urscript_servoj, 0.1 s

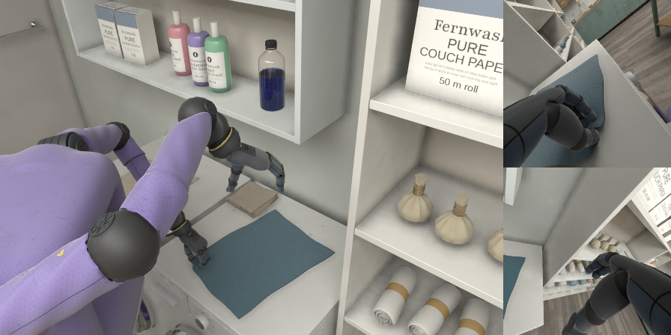R joints 119 -1 -90 75 -99 88 -103, 490 73 531, -1 0 -100, 100 0 -1, 83, tips 17 -11 104, 26 92 107, 7 92 107. L joints 12 72 -69 106 1 -15 60, 290 350 18, 0 -2 -100, -88 48 -1, 10, tips 16 -24 106, 26 -50 107, 7 -50 107. Torso joints 519. Camera 478 -628 1062, 1 82 -57, 100 -4 -5
servoj([2.0718, -0.0231, -1.5782, 1.3116, -1.7266, 1.5283, -1.8046]) # right
rq_move(0) # right
set_thumb([0.017, -0.011, 0.104]) # right
set_index([0.026, 0.092, 0.107]) # right
set_middle([0.007, 0.092, 0.107]) # right
servoj([0.2181, 1.2635, -1.1974, 1.8527, 0.0142, -0.2600, 1.0413]) # left
rq_move(223) # left
set_thumb([0.016, -0.024, 0.106]) # left
set_index([0.026, -0.050, 0.107]) # left
set_middle([0.007, -0.050, 0.107]) # left
set_torso([0.519])

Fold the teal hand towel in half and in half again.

servoj([2.0718, -0.0236, -1.5782, 1.3106, -1.7265, 1.5284, -1.8052]) # right
servoj([0.2305, 1.2578, -1.2084, 1.8472, 0.0262, -0.2621, 1.0320]) # left
rq_move(255) # left
set_thumb([0.016, -0.031, 0.106]) # left
set_index([0.026, -0.045, 0.107]) # left
set_middle([0.007, -0.045, 0.107]) # left
